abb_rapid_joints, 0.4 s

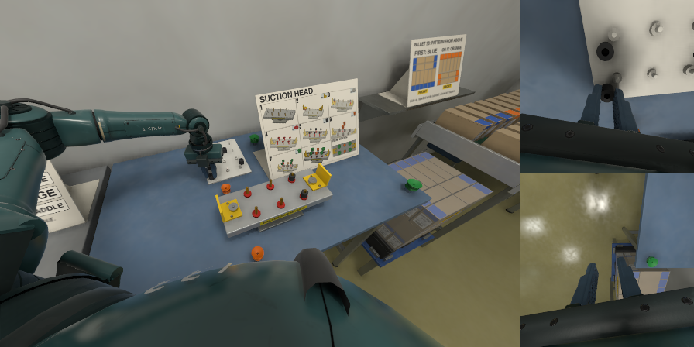R joints 120 73 -92 100 -76 115 -110, 391 -401 1162, 0 0 -100, 64 77 0, 29. L joints 89 55 -106 93 -92 73 56, 483 308 882, 0 0 -100, 30 -95 0, 18. Torso joints 411. Base. Head 15 46. Camera 107 21 1340, 67 18 -72, 26 -97 0
T_ROB_R: MoveAbsJ [119.9,72.7,-91.8,99.7,-75.7,114.7,-110.4], vmax, fine, tool0;
T_ROB_R: g_MoveTo 28.7;
T_ROB_L: MoveAbsJ [88.9,54.7,-105.8,92.8,-91.5,73.1,56.1], vmax, fine, tool0;
T_ROB_L: g_MoveTo 17.8;
Set_torso [410.7];
Set_base [0.0,0.0,0.0];
Set_head [15.0,46.0];

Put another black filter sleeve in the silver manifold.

T_ROB_L: MoveAbsJ [95.9,54.2,-104.6,97.1,-87.8,79.5,60.1], vmax, fine, tool0;
T_ROB_L: g_MoveTo 0.0;
